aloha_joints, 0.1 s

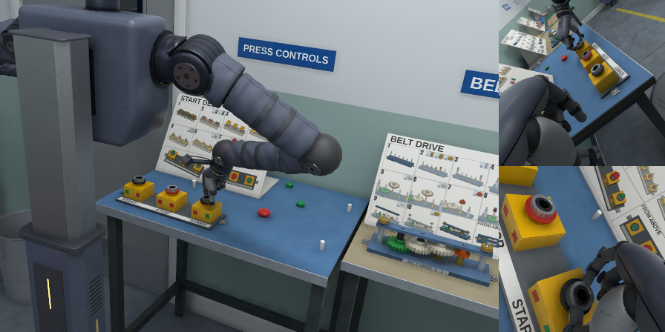R joints 18 61 -71 129 9 -46 46, 321 -157 59, 0 0 -100, 80 60 0, 16, tips 19 25 107, 18 67 108, 7 45 62, -10 43 56, -22 42 51. L joints 32 72 -48 86 128 -81 -103, 398 359 171, -5 -25 -97, 16 95 -26, 19, tips 15 -23 125, 15 -70 125, 6 -43 74, -10 -41 66, -22 -39 59. Torso joints 792. Camera -843 -676 700, 88 30 -38, 36 -93 8
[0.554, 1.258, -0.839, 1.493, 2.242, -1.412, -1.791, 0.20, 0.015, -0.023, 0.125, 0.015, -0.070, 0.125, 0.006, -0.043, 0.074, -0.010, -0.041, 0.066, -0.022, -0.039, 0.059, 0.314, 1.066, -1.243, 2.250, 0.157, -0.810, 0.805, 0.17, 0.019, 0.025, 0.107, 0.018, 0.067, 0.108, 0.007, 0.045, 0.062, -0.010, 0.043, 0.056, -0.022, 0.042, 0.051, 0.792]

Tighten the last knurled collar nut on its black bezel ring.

[0.557, 1.259, -0.838, 1.493, 2.243, -1.416, -1.789, 0.20, 0.015, -0.023, 0.125, 0.015, -0.070, 0.125, 0.006, -0.043, 0.074, -0.010, -0.040, 0.065, -0.021, -0.039, 0.059, 0.253, 1.015, -1.213, 2.279, 0.017, -0.969, 1.005, 0.01, 0.023, 0.045, 0.097, 0.021, 0.048, 0.097, 0.007, 0.045, 0.062, -0.010, 0.044, 0.055, -0.022, 0.042, 0.051, 0.789]
